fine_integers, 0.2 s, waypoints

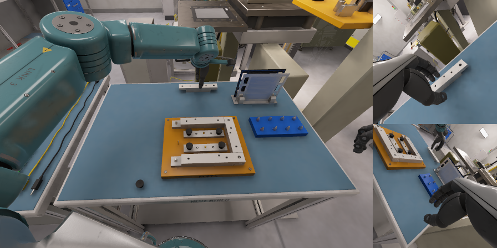R 451 -321 137, 3 3 -100, 71 71 4, 29, tips 15 25 124, 23 68 125, 6 69 125. L 691 136 79, 4 3 -100, -94 -34 -5, 39, tips 15 -20 124, 24 -74 126, 7 -74 125. Base. Head 18 50. Camera 163 24 445, 61 20 -77, 31 -95 0
45075,-32144,13728,11962,28890,522,2905,1485,2451,12445,2343,6838,12534,646,6874,12534,69129,13624,7917,-25339,17697,-273,3948,1519,-1953,12417,2433,-7401,12554,657,-7401,12508,0,0,0,3131,8711

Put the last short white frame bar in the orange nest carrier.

45074,-32156,13707,11963,28900,532,2927,1501,2425,12443,2341,6789,12535,643,6848,12531,72695,14716,5907,-25266,17646,-524,3978,1521,-1960,12418,2430,-7406,12551,651,-7340,12501,1,7,1,3128,8710
